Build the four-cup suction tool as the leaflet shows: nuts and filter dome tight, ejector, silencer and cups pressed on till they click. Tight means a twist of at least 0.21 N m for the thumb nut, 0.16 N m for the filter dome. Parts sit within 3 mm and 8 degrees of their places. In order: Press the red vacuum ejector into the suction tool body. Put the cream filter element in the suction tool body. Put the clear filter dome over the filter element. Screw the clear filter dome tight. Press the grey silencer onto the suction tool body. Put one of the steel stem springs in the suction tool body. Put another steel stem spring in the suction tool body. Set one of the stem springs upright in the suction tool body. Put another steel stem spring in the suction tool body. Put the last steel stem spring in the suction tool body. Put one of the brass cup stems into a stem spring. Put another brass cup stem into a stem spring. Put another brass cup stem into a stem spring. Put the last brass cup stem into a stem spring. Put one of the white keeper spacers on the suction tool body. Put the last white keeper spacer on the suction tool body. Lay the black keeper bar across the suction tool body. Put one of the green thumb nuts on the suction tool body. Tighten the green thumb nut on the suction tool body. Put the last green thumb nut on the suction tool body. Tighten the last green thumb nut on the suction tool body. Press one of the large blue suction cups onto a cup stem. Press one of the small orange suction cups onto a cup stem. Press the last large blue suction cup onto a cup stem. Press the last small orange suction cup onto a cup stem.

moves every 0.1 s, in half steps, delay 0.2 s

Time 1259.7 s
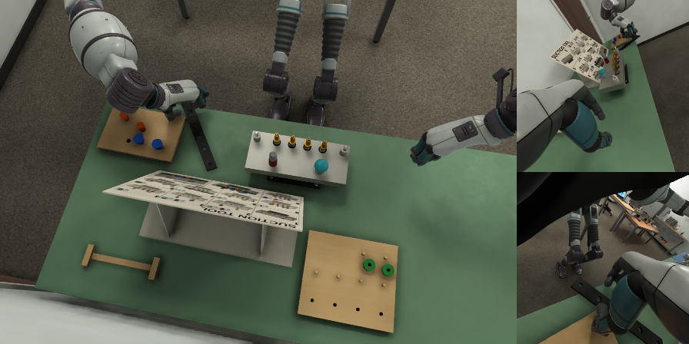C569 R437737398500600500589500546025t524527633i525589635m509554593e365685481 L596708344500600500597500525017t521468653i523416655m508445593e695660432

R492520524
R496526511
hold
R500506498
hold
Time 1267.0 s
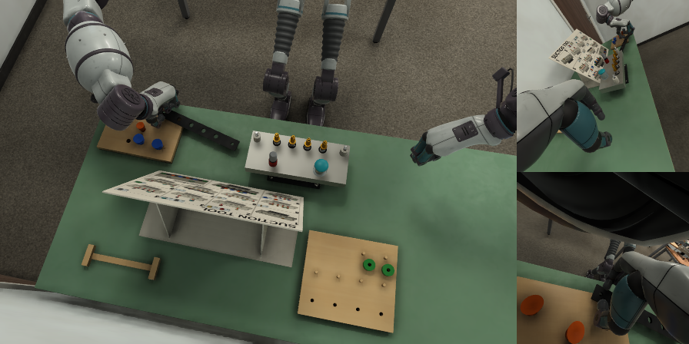C569 R422739394500600500551500586013t524534634i526579635m509556578e368687468 L596708344500600500597500525017t521468653i523416655m508445593e695660432

R500500500
R500498500
R500496498
R500494498
hold
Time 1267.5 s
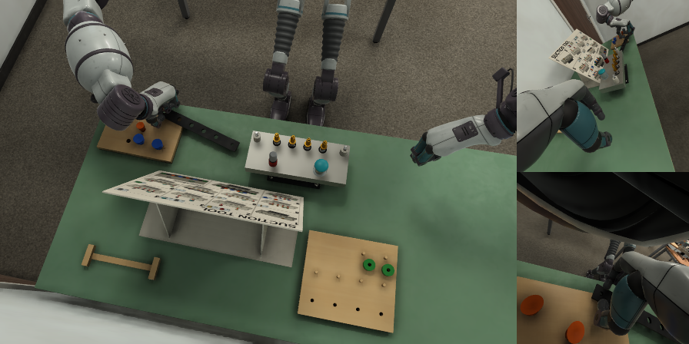C569 R422738394500600500551500586013t524535633i526580636m509556578e368687468 L596708344500600500597500525017t521468653i523416655m508445593e695660432

R502496498
R500496498
R500496498
hold
hold
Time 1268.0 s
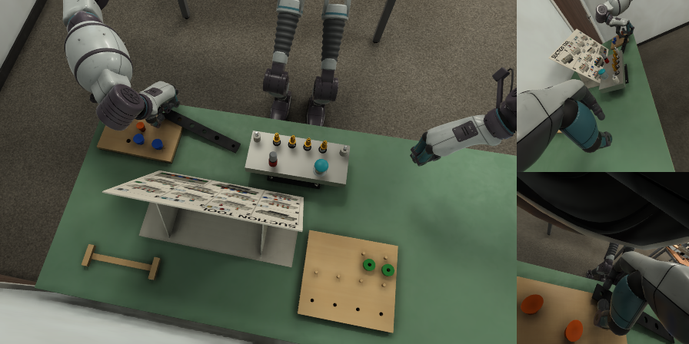C569 R422737393500600500551500586013t524535633i526580636m509556578e368687467 L596708344500600500597500525017t521468653i523416655m508445593e695660432

Rt501504498i501495499
Rt499500500i500499500
Rt500499500i500501500
hold
Rt501499500i500501500
Rt500498500i499503500m500500501
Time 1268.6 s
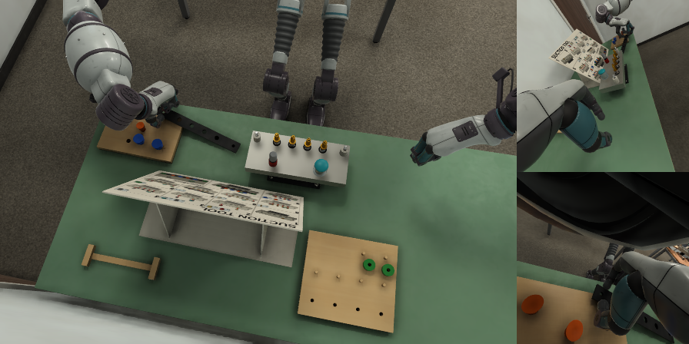C569 R422737393500600500551500586014t523534633i526581636m509556578e368687467 L596708344500600500597500525017t521468653i523416655m508445593e695660432

Rt500494500i499506499m500499506
Rt500492500i499508499m500498509
Rt500495500m500498509
Rm500499508
Rm500500506
hold
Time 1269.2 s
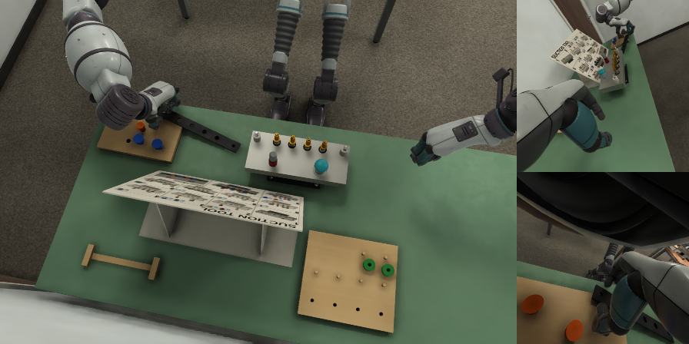C569 R422737393500600500551500586025t524526633i525589635m509554588e368687467 L596708344500600500597500525017t521468653i523416655m508445593e695660432

hold
hold
R500490500
R500480500
R500468500
R504466497
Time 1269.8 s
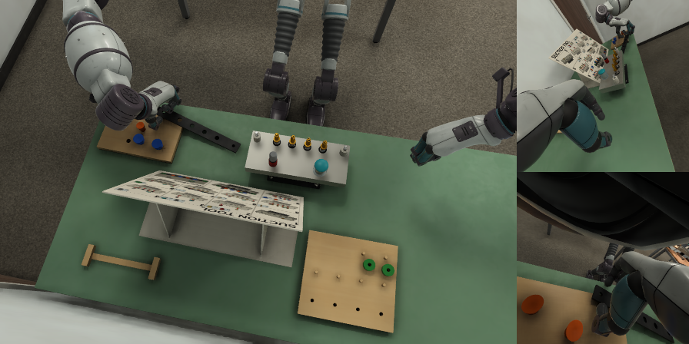C569 R422736393500600500551500586025t524527633i525590635m509554593e368687467 L596708344500600500597500525017t521468653i523416655m508445593e695660432

R517468491
R534476484502498500500
R543484478502496500500e513494459
R546490475500496500500e514486457
R546494475e513480459
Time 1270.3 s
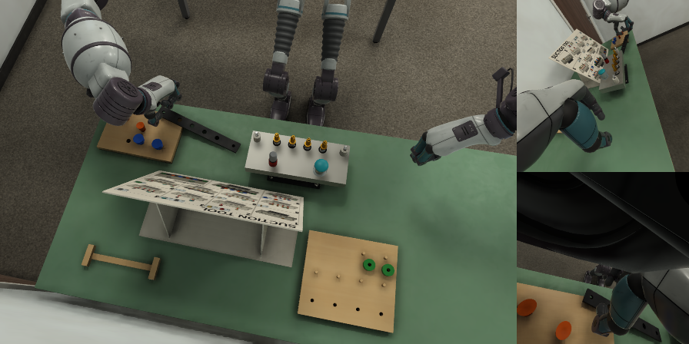C569 R426729391500600500550499587025t524527633i525590635m509554593e370685462 L596708345500600500597500525017t521468653i523416655m508445593e695660432

R547494477500496500500e515486459
R547494477e517494458
R547492477500496500500e519498458
R541494478e517490462
R537494481500498500500e514478469
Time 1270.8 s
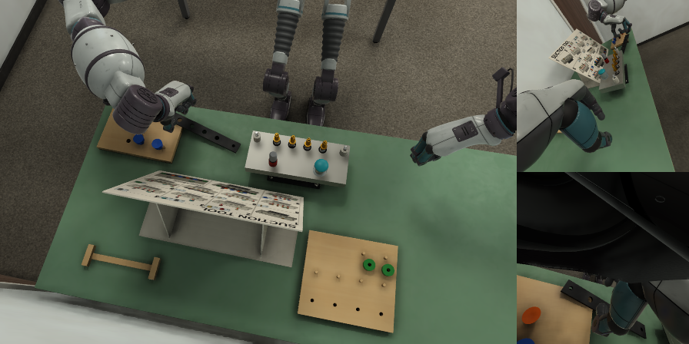C569 R438727385500600501547500588025t524527633i525590635m509554593e374683451 L596708344500600500597500525017t521468653i523416655m508445593e695660432

R528494485500498498500e512478475
R521496490
R511498496
hold
R500498500
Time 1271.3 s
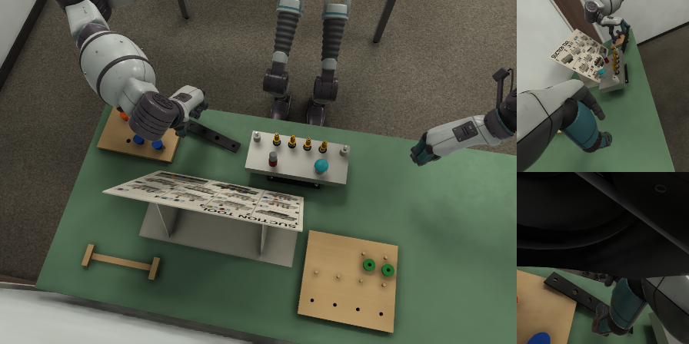C569 R445726381500600501546499589025t524527633i525590635m509554593e376679445 L596708344500600500597500525017t521468653i523416655m508445593e695660432

hold
hold
Rt501499501i500501502m500500501
Rt501494510i500509512m499501514
Rt501479519i503524519m498512538
Rt501470518i503534515m499547556
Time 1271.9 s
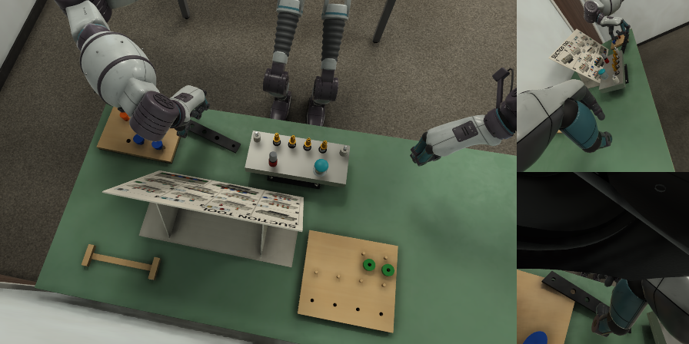C569 R445725381500600501546499589026t524526634i525591636m509554593e376679445 L596708344500600500597500525017t521468653i523416655m508445593e695660432

Rt500468509i506528506m501572546
Rt497480501i507515500m502554524
Ri506505499m502532503
Rt497496499m501514500
hold
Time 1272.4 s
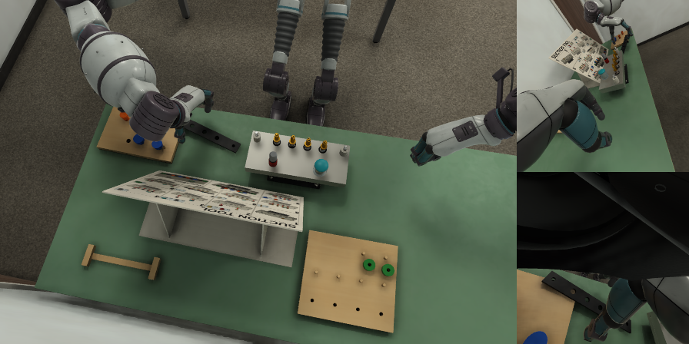C569 R445725381500600501546499589114t523489653i532629654m509619655e376679445 L596708344500600500597500525017t521468653i523416655m508445593e695660432

Rm500505500
hold
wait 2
R500502500t500507501i500492501m500496500
R500504500500498502500t500511501i500489501m500493500
R500506500t500513501i500487501m500490500
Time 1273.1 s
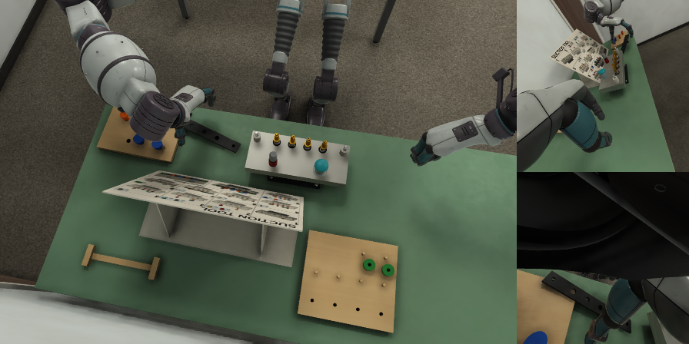C569 R445725381500600501546499589119t521488652i534628654m509629654e376679445 L596708344500600500597500525017t521468653i523416655m508445593e695660432

R502508500501500504500t500511500i500489500m500489500
R502510500501500504500t500511500i500489500m500489500
R502512500501500504500t500511500i500489500m500489500
R500512500503500504500t500511500i500489500m500489500
R500514498503500504500t500511500i500489500m500489500
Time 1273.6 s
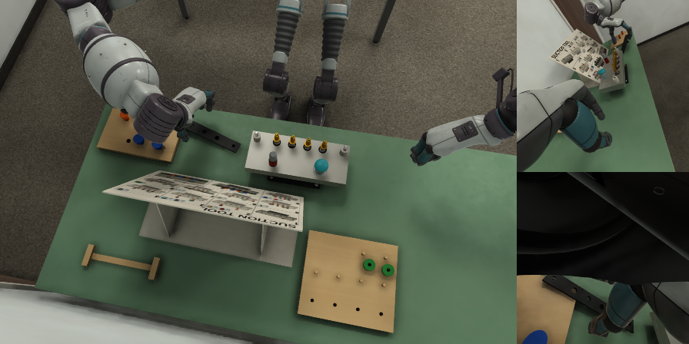C569 R445728381498600501545500589084t522507653i534608654m509613654e377680444 L596708344500600500597500525017t521468653i523416655m508445593e695660432

R502516498503498506500t500510500i500489500m500489500e504496491
R502516498501498506500t500510500i500489500m500489500e504488491
R502516500501498506500t500509500i500495500m500489500e502484491
R502514502t500502500i500496500m500495500e503486493
R502516502503500504500t500502500m500495500
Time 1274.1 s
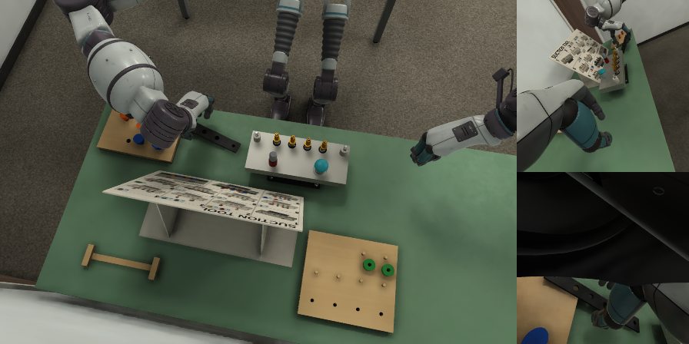C569 R445731381493600503544501590052t521522653i534592654m509596654e378679442 L596708344500600500597500525017t521468653i523416655m508445593e695660432

R502512500t500499500i500499500m500499500
R500516502t500505499i500497499m500497499
R500510500t500502500i500499500m500499500
R500508500t500504500i500498500m500498500
R500508500t500508499i500496500m500496500
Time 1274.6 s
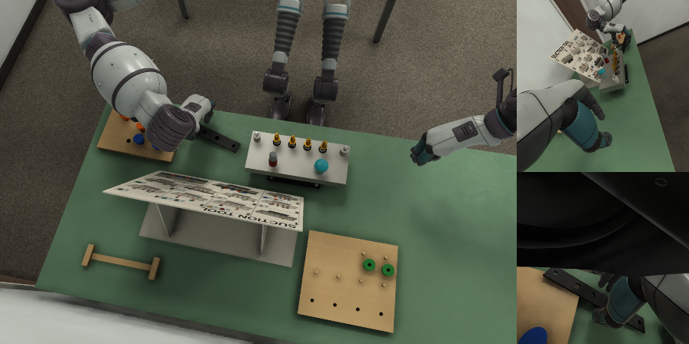C569 R446735381492600504544500590044t522526653i533589654m509591654e378679441 L596708344500600500597500525017t521468653i523416655m508445593e695660432

R500508500t500499500i500501500m500500501
R500506500m500501500
hold
Rm500501500
hold
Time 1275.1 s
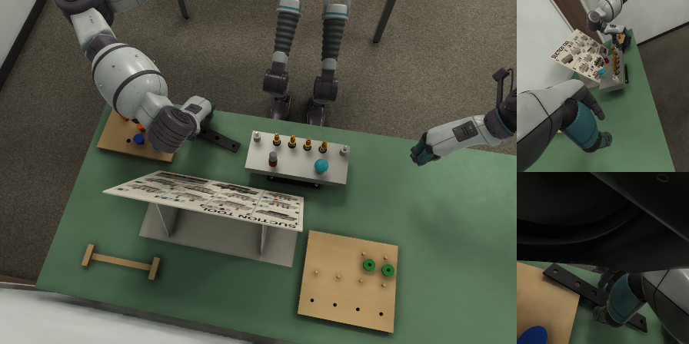C569 R446736381492600504544500590045t521525653i534590654m509591654e379680441 L596708344500600500597500525017t521468653i523416655m508445593e695660432

hold
R500502500
R498506500500500502500t500502500i500499500m500498500
R498508500t500503500
R498506500t500507499i500497500m500497499
R500506500t500501500i500498500m500499500
R500506500t500503500m500498500
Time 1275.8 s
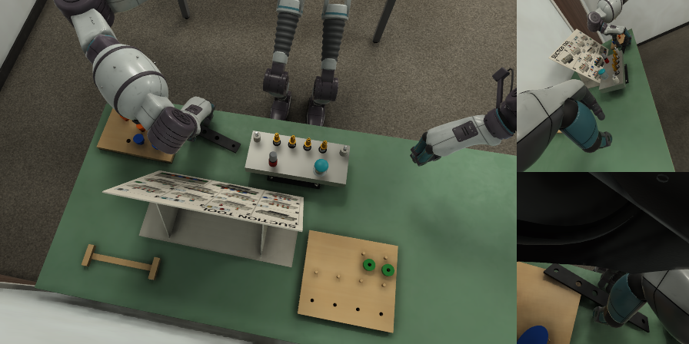C569 R445738381491599504544500590041t522528653i534589654m509589654e379680441 L596708344500600500597500525017t521468653i523416655m508445593e695660432

Rt500498500m500500501
R498502500t500499500
hold
hold
R500502498m500501500
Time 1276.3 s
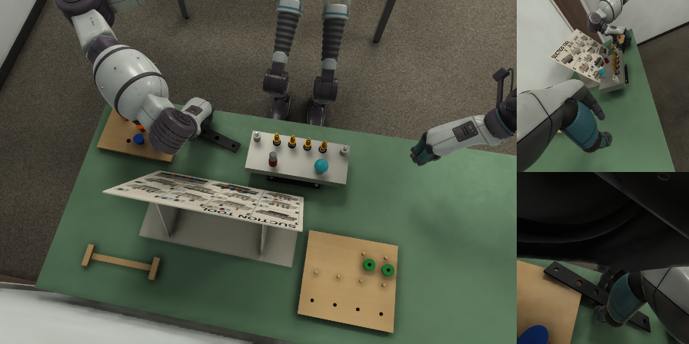C569 R445738381491600504544500590039t521528653i533588654m509588655e379680441 L596708344500600500597500525017t521468653i523416655m508445593e695660432

hold
hold
R500504500502500500500
hold
R502504500502500498500m501500500
R502504500
